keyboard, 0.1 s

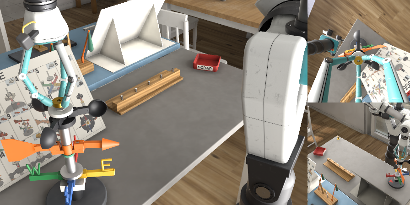R -206 403 617, 0 100 0, -78 0 62, 24, tips 0 -19 199, 15 9 198, -16 9 199. Base. Camera 1462, 0 55 83, 100 0 0

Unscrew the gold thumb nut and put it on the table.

> q1 x15
